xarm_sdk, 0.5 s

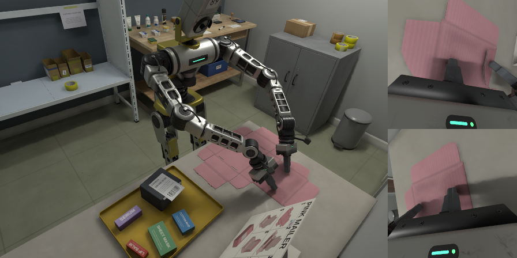R 679 -63 886, 55 28 -79, -1 -94 -34, 0. L 659 73 878, 48 -30 -82, -1 -94 34, 0. Base. Camera 927 -754 1684, -58 53 -62, 65 76 4
right.set_servo_cartesian([679.4, -62.9, 885.9, -156.7, -31.0, -13.1])
right.set_gripper_position(0)
left.set_servo_cartesian([659.2, 72.8, 878.2, 157.6, -26.9, 10.2])
left.set_gripper_position(0)
base.move(0.0, 0.0, 0.0)

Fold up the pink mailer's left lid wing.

right.set_servo_cartesian([680.2, -60.9, 877.4, -156.4, -31.1, -13.2])
right.set_gripper_position(1)
left.set_servo_cartesian([675.4, 165.8, 906.9, 177.8, -32.0, 0.8])
base.move(0.0, -0.1, 0.0)
